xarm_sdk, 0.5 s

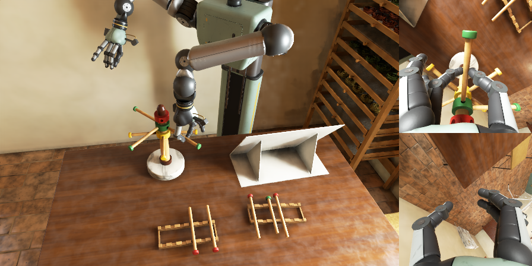R 537 -295 403, 50 0 -87, 82 31 47, 48, tips 0 -34 145, 23 32 146, 0 31 147, -23 102 129. L 588 140 263, 0 0 -100, 100 -6 0, 6, tips 0 14 145, 23 -78 145, 0 -10 147, -23 -84 143. Base. Camera 1220 646 1036, -60 -42 -68, -59 81 2
right.set_servo_cartesian([537.2, -295.1, 402.8, 151.6, 8.9, 106.1])
right.set_gripper_position(321)
right.move_thumb(0.0, -33.8, 144.5)
right.move_index(23.0, 31.9, 146.4)
right.move_middle(0.0, 31.4, 146.9)
right.move_ring(-23.0, 102.2, 129.1)
left.set_servo_cartesian([588.1, 140.0, 263.1, 179.8, -0.1, 86.3])
left.set_gripper_position(43)
left.move_thumb(0.0, 13.7, 144.6)
left.move_index(23.0, -77.9, 144.8)
left.move_middle(0.0, -10.4, 146.6)
left.move_ring(-23.0, -83.7, 143.3)
base.move(0.0, 0.0, 0.0)

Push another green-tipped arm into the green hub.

right.set_servo_cartesian([537.1, -295.2, 402.8, 151.6, 8.9, 106.1])
right.set_gripper_position(322)
right.move_thumb(0.0, -33.6, 144.5)
right.move_index(23.0, 31.7, 147.1)
right.move_middle(0.0, 31.8, 147.0)
right.move_ring(-23.0, 102.3, 129.0)
left.set_servo_cartesian([586.9, 131.4, 263.7, 179.8, -0.1, 86.4])
left.set_gripper_position(0)
left.move_thumb(0.0, 3.8, 140.3)
left.move_index(23.0, -77.7, 144.9)
left.move_middle(0.0, 5.8, 139.4)
left.move_ring(-23.0, -88.4, 140.1)
base.move(-0.1, 0.0, 0.0)
